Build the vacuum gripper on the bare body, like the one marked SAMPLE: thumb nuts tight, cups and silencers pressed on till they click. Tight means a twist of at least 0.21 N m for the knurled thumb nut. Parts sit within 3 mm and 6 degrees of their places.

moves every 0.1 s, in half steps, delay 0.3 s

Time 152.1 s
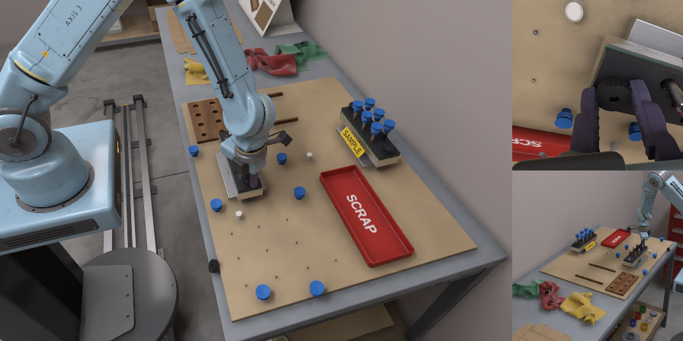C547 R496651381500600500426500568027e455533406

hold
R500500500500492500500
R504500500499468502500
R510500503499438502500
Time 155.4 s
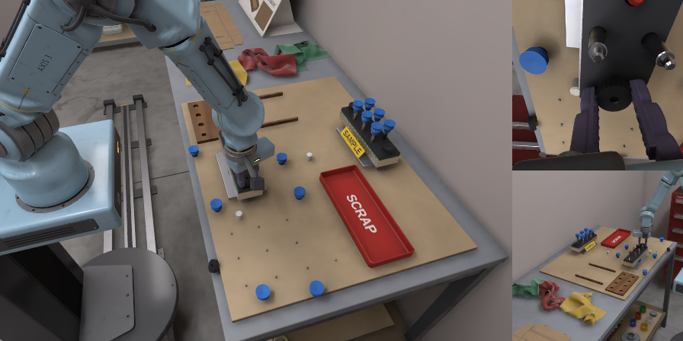C547 R490651382500600500581500558027e455530358

R497500501500508500500
R496500502500532500500
R496500507500562500500
R497500510500590500500
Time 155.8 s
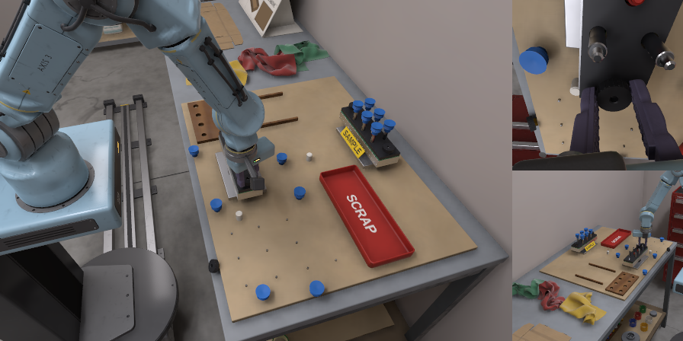C547 R490651382500600500581500558027e455530358

R497500512500610500500
R500500512500616500500
R502500513500618500500
R506502510500620500500
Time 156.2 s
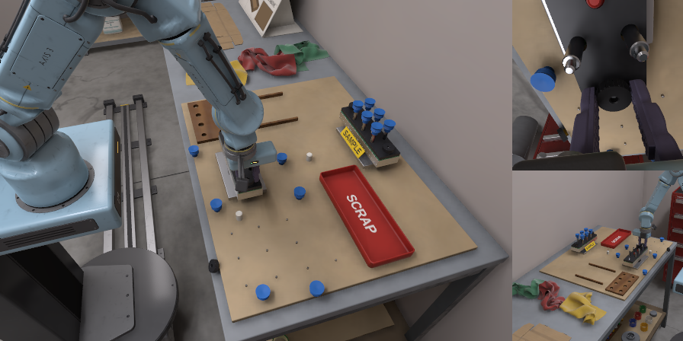C547 R490651383500600500598500519027e455529363

R507502509500618500500
R509502508500620500500
R510502506500610500500
R508502502500582500500
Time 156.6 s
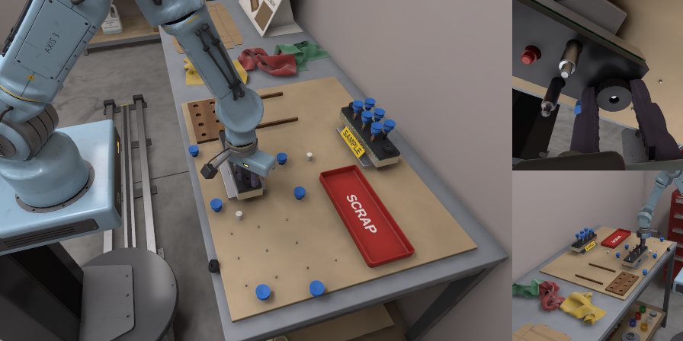C547 R491651386500600500578500437027e455528373

R504502500500554500500
R504502500500540500500
R504502500500538500500
R504502500500538500500
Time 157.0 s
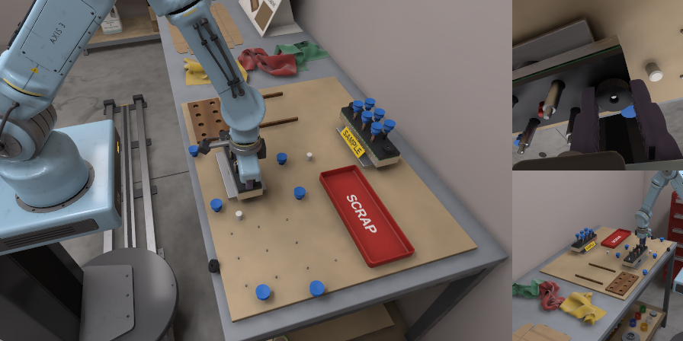C547 R493651387500600500511500401027e455528382

R504502500500546500500
R507502497500574500500
R508502495502602501500
R507502492502614501500
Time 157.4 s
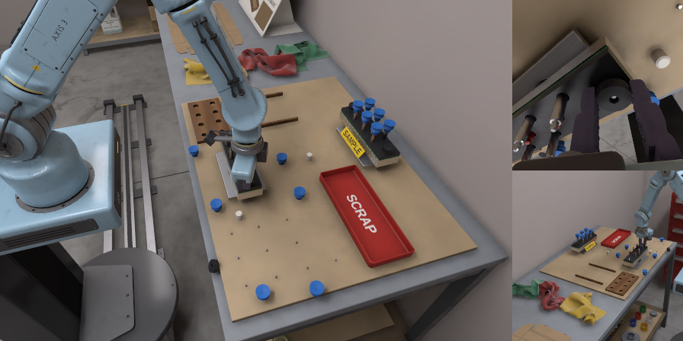C547 R494651387500600500481500402027e455528385

R506500490500616500500
R504500489500618500500
R500500488500616500500e501510533
R498500487500618500500
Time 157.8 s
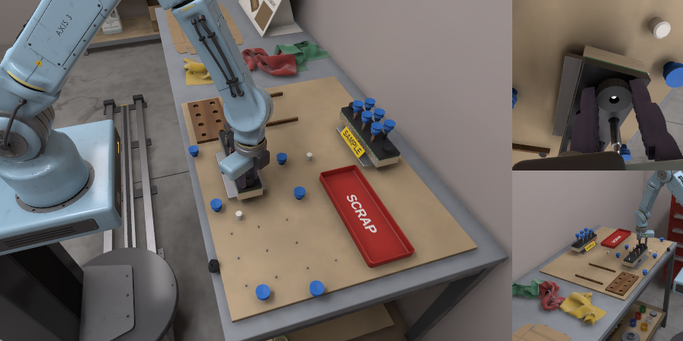C547 R496651385500600500423500436026e455529392

R495500488500612500500
R493500491500594500500
R494500494500572500500
R497500498500540500500
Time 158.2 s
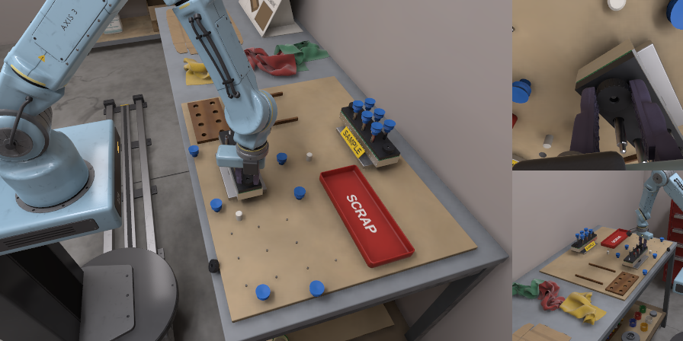C547 R497651383500600500400500509026e456531400

hold
hold
R499500502500500500514
R499500502500500500509
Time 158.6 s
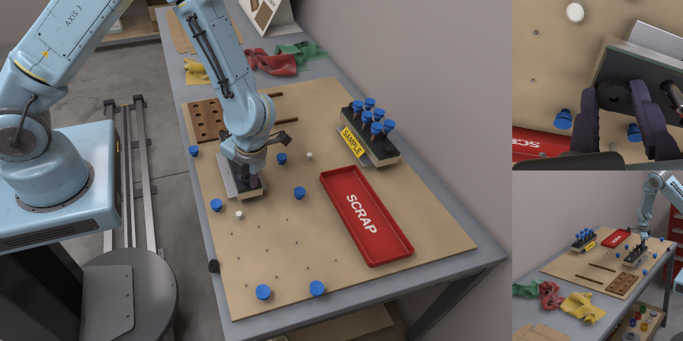C547 R496651381500600500425500567026e455534406

hold
hold
R499500502500492500500
R503500502502468501500
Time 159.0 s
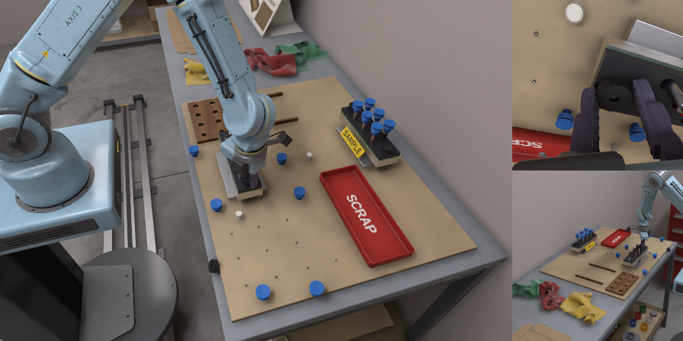C547 R496651381500600500427500568034e455534406

R509500505502440501500
R510500511500414500500
R506500513500398500500
R502500515500390500500
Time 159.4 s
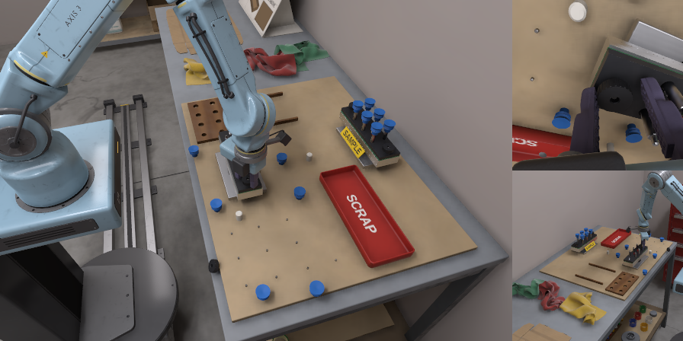C547 R496651381500600500421500561036e456533405

R498500515500392500500
R495500516500392500500
R493500512500390500500
R489500510500390500500
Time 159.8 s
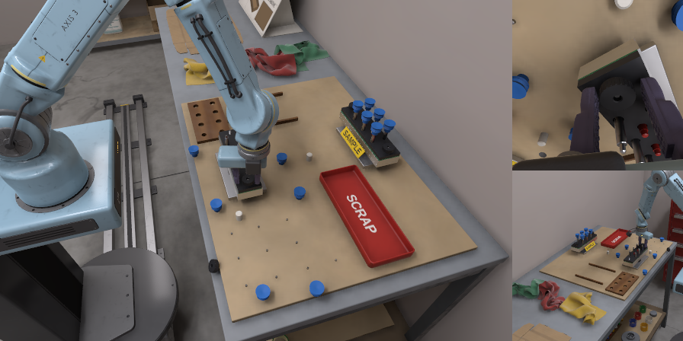C547 R497651383500600500400500503036e456531397

R488500509500392500500
R486500508500392500500
R484500504500392500500
R484500500500394500500
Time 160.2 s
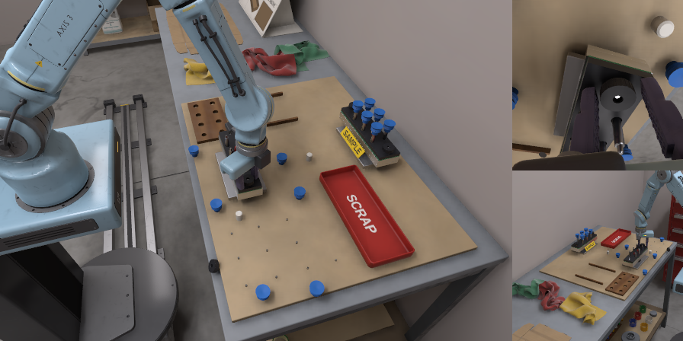C547 R496651386500600500430500428036e456529390

R486500496500392500500
R485500494500392500500
R486500489500392500500
R489500487500392500500
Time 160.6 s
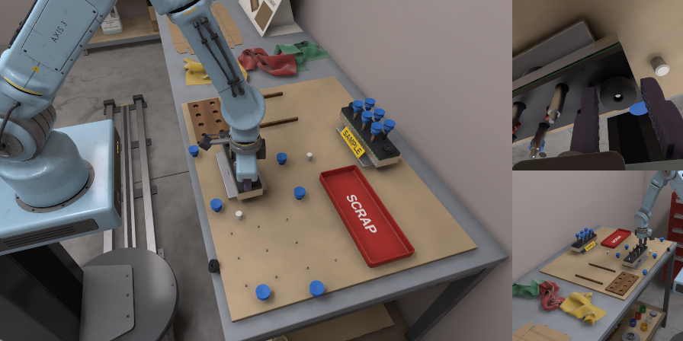C547 R492651388500600500516500401036e455528382

R494500487500398500500
R497500489500410500500
R502500489500434500484
R503500495500466500500
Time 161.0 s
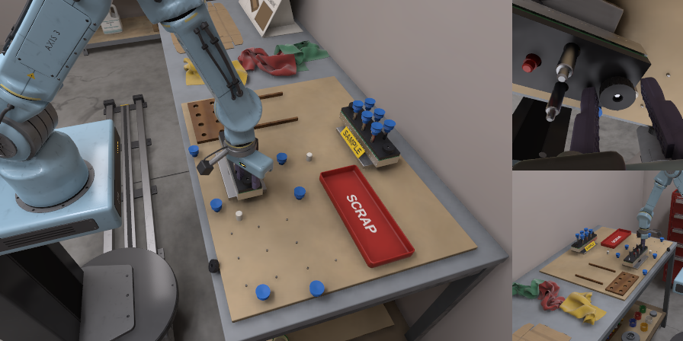C547 R490651386500600500583500444036e455527373

hold
hold
hold
hold
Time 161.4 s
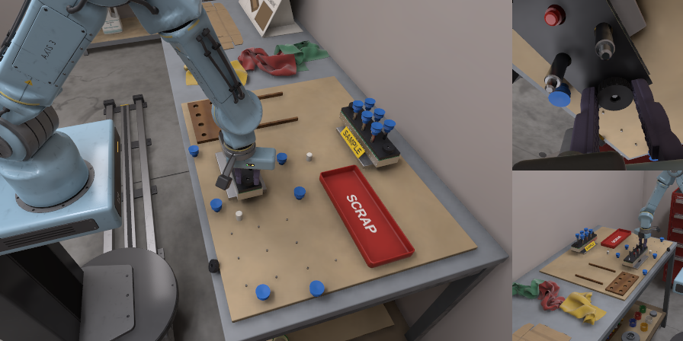C547 R490651384500600500600500491028e455528367

R499500502500506500490
R500500504500530500500
R500500507502560501500
R503500511502586501500
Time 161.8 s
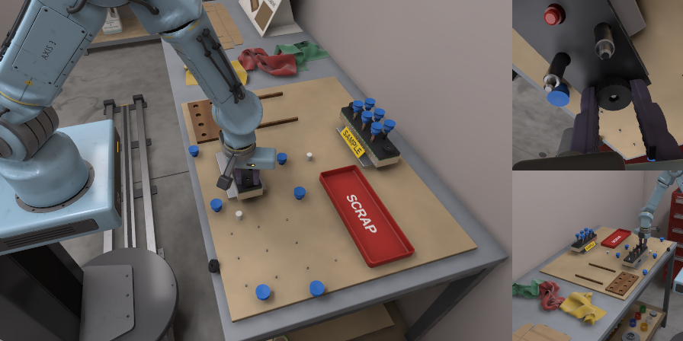C547 R490651384500600500600500491027e455528366

R505500512500606500500
R507500511500610500500
R511500509500614500500
R512502507500612500500
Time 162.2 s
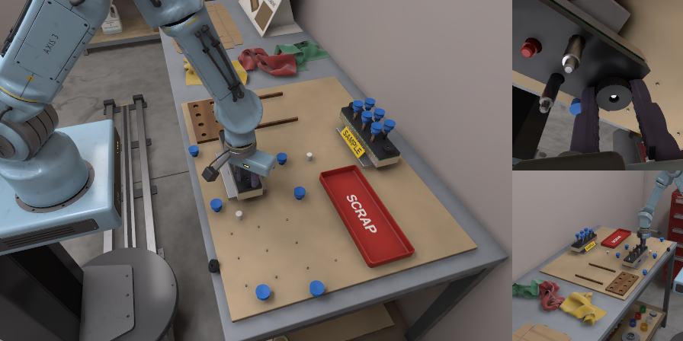C547 R490651385500600500583500444027e455528371

R512502503500614500500
R512502500500612500500
R512502495500614500500
R510502494502614501500
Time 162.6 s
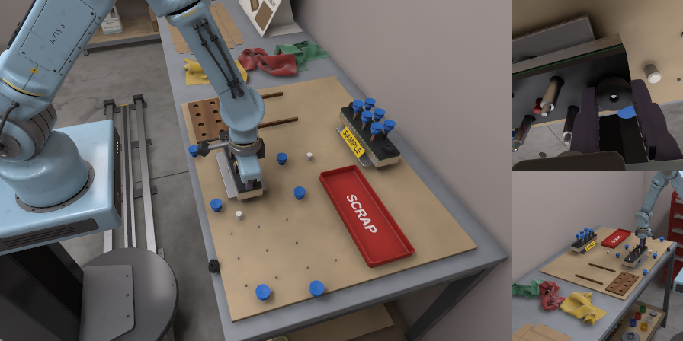C547 R492651387500600500522500403027e455528381

R510502492500612500500
R508502491500612500500
R507502488500612500500
R503502488500604500500e504508525
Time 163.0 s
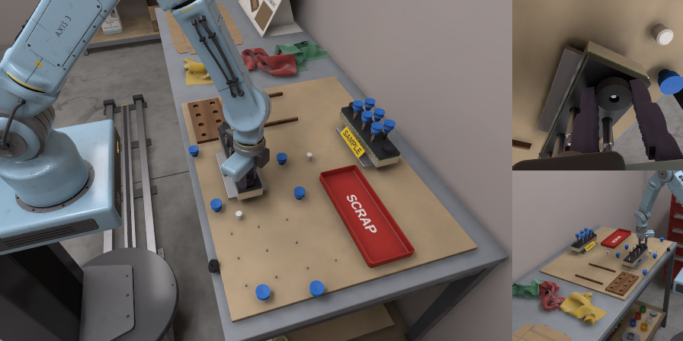C547 R495651386500600500434500425027e455529389

R501502487500590500500e502508520
R499502490500578500500
R498502492500568500500
R498502492500560500500
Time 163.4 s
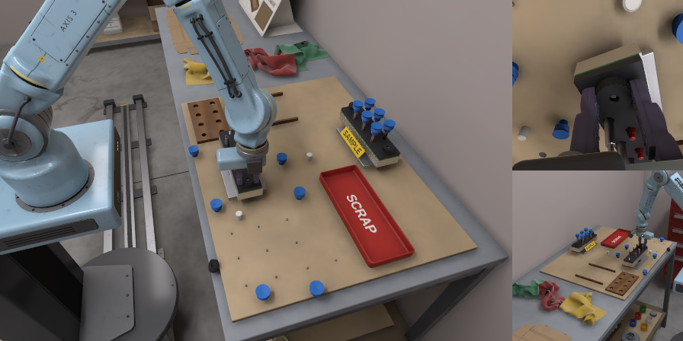C547 R497652384500600500400500495027e456531397

R497502493500552500500
R496502495500544500500
R496502495500536500500
R497500498500524500500
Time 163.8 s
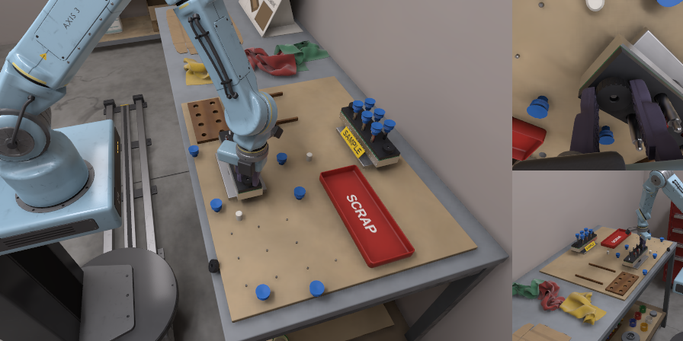C547 R496652382500600500410500543027e456532402

R497500498500514500500
R498500499500510500500
R498500499500508500500
R498500499500508500500
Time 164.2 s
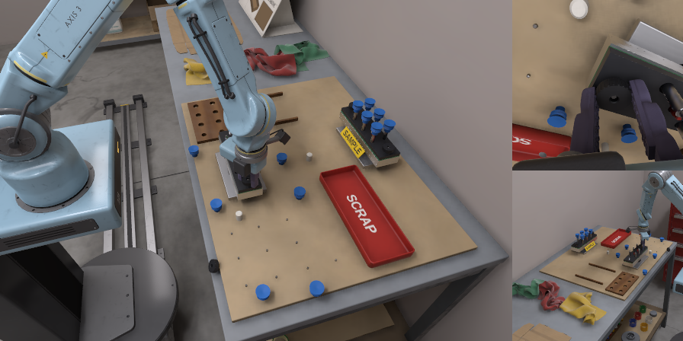C547 R496652381500600500421500561027e456533405

R498500499500508500500
hold
hold
R500500500500502500514
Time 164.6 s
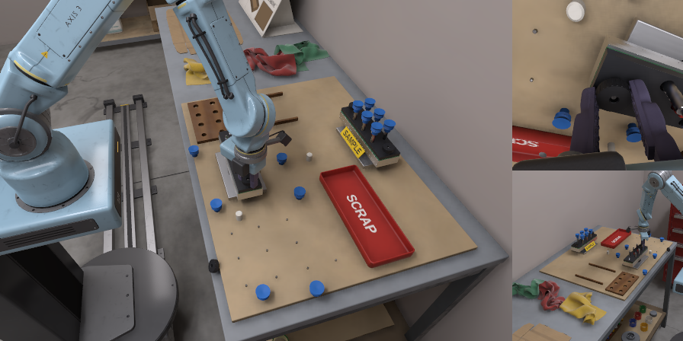C547 R496652381500600500425500566026e455533405

R500500500500502500512
hold
hold
hold
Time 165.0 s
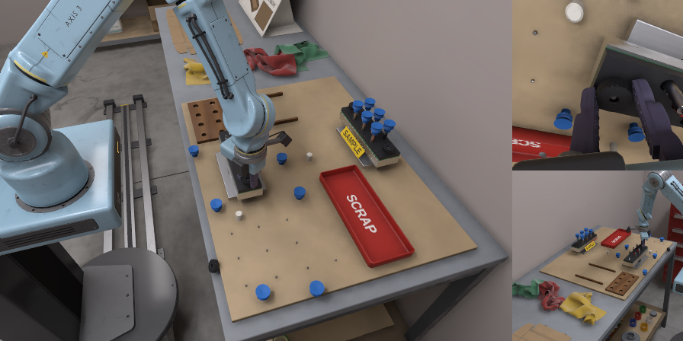C547 R496652381500600500426500567034e455533405

R503500499
R503496495
R502486489
R495478485503502499500
R487480476510506492500
R482488464516512484507
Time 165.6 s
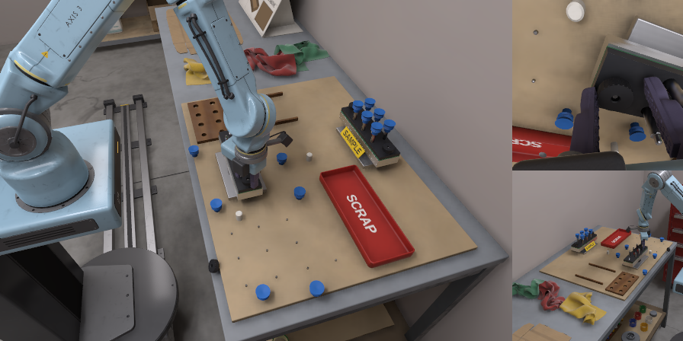C547 R496651381500600500426500568038e456533405

R483496458518514481500e492470407
R486502461517516480500e494478408
R487504462515516479500e493484403
R487504460517514480500e490488396
